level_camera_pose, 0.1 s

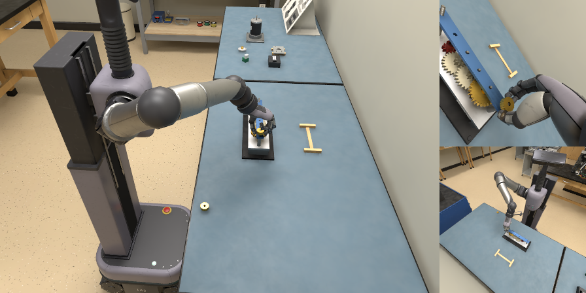R 136 666 829, 0 100 0, 99 0 11, 22, tips 12 21 104, 20 55 105, 5 55 105, -9 34 55. Base. Camera 770, 0 66 75, 100 0 0
R534667457500600500599500511022t500500500i500500500m500500500r500500500 B500500500

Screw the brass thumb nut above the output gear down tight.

R534667457500600500590500456004t501511497i499495498m500496498r500500498
